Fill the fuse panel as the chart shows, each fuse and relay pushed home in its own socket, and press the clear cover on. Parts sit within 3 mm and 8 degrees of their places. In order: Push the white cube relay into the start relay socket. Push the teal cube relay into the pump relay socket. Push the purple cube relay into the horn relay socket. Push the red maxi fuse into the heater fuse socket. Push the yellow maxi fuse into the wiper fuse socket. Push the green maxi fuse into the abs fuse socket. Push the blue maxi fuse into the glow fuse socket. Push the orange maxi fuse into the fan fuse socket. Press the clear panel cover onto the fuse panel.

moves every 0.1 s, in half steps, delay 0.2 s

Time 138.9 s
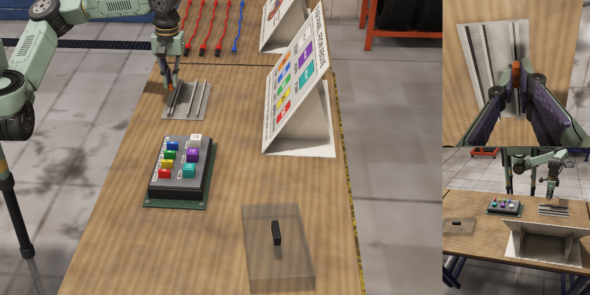C535 R461694615500600500403500523008e377654640

R504488462500532500500
R504496458500532500500
R503500456500534500500
R503500454498536502500
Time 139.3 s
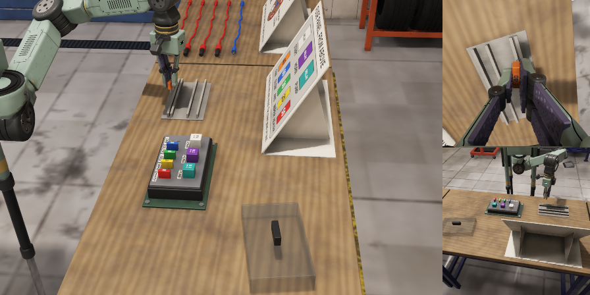C535 R462691608500600501410500545008e380654639

R505500454498534502500
R505502454500536500500
R505502452500536500500
R503500452500536500500
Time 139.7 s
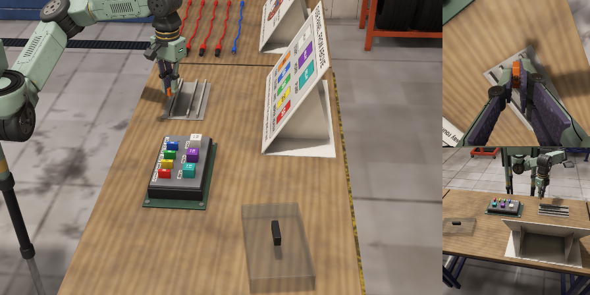C535 R463691598500600500426500567008e386655638

R504500450500538500500
R505498452498538500500
R505498454498536500500
R503500454500536500500
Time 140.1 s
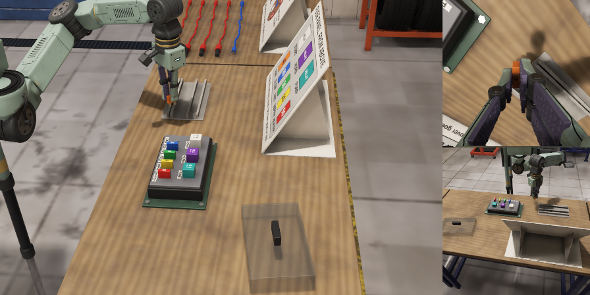C535 R464691587500600500447500585008e392657636

R503500452500536500500
R505500454500534500500e529498484
R505500456500534500500
R504500458500534500500
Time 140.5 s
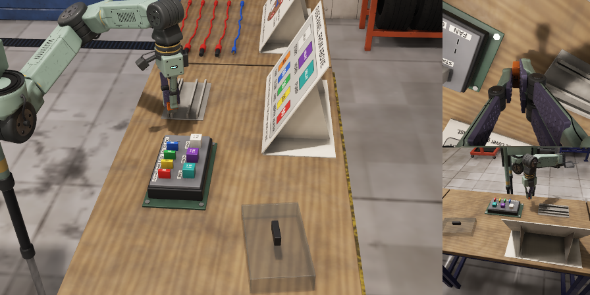C535 R464691577500600500471500596008e399657633

R504500458498532500500
R504500460498530500500
R504500462500530500500
R504500462500528500500
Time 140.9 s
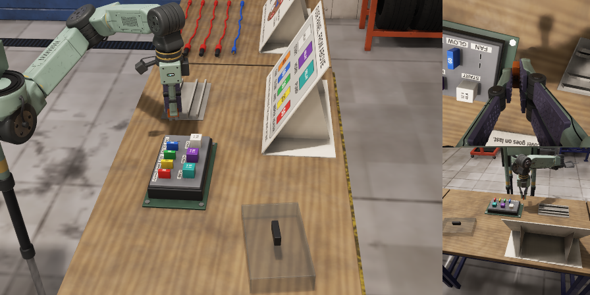C535 R465691567500600500498500600008e405658630

R503500464500522500500
R503500468500512500500
R500502472
R502506474
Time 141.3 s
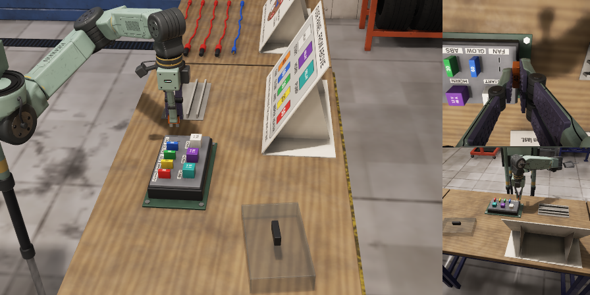C535 R466691561500600500511500599008e411658626

R501508478
R500510484
R502512488
R501512494
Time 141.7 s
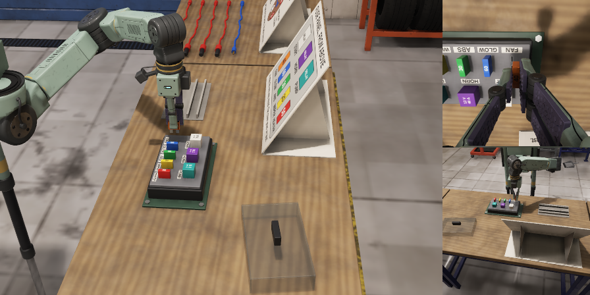C535 R466693556500600500511500599008e414658624

R500510498
R500506500
hold
hold
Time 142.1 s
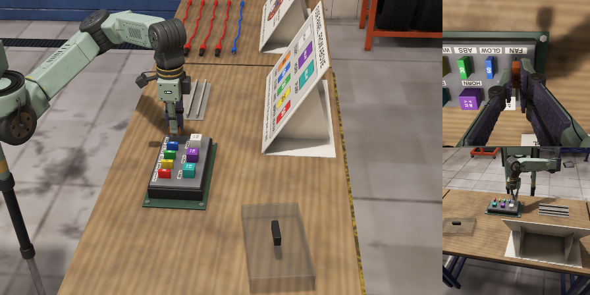C535 R466695555500600500511500599008e414659624

hold
R500500500
R500502500
R500506500
R500506500
R500506500
R500506500
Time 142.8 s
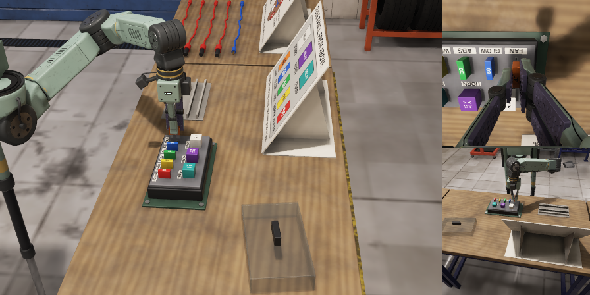C535 R466696555500600500511500599008e414660624

R500506500
R500504500
R500504500
R500506500
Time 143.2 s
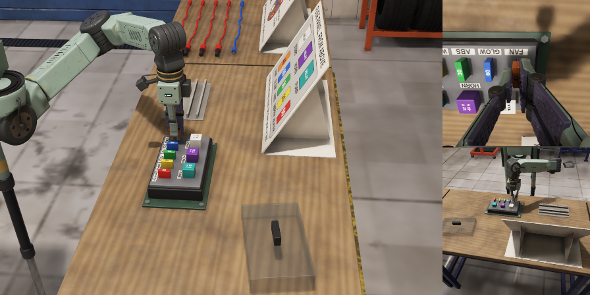C535 R466697555500600500511500599008e414660624

R500506500
R500506500
R500504500
hold
